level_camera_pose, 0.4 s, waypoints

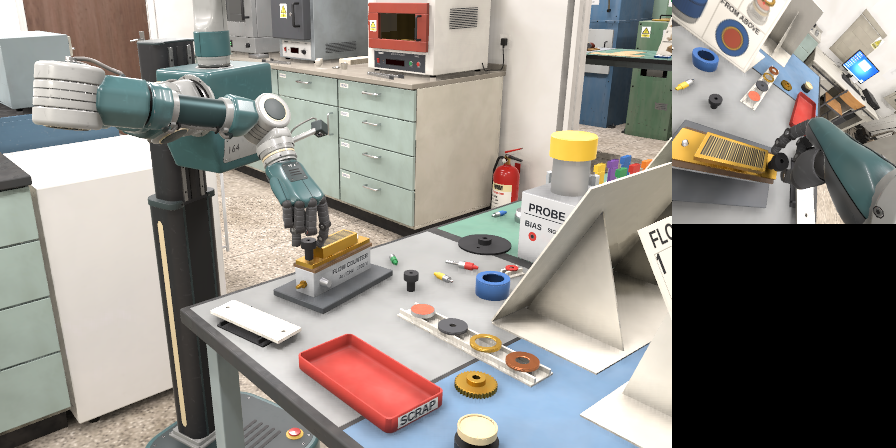R -57 410 1053, 0 100 0, 56 -1 -83, 3, tips 0 33 124, 30 59 126, 6 44 69, -10 41 62, -22 41 55. Base. Camera 524, -1 34 94, 100 2 0
R486603513500600500556499417003t500500500i500500500m500500500r500500500l500500500 B500500500

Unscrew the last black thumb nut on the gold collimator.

R486603513500600500556499417017t513491500i487510500
